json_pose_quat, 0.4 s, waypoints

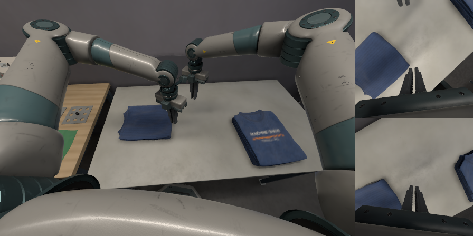R 654 -12 187, -3 -8 -100, -42 -91 8, 8. L 464 77 187, -4 -8 -100, -41 -91 9, 8. Base. Camera 129 11 681, 58 8 -81, 14 -99 0
{"right": {"position": [0.654, -0.012, 0.187], "rotation": [0.041, 0.976, -0.213, -0.008], "gripper": 0.008}, "left": {"position": [0.464, 0.077, 0.187], "rotation": [0.042, 0.976, -0.212, -0.011], "gripper": 0.008}, "base": [0.000, 0.000, 0.000]}

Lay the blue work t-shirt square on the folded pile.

{"right": {"position": [0.649, -0.035, 0.187], "rotation": [0.030, 0.945, -0.326, -0.008], "gripper": 0.011}, "left": {"position": [0.468, 0.111, 0.185], "rotation": [0.031, 0.945, -0.324, -0.010], "gripper": 0.011}}
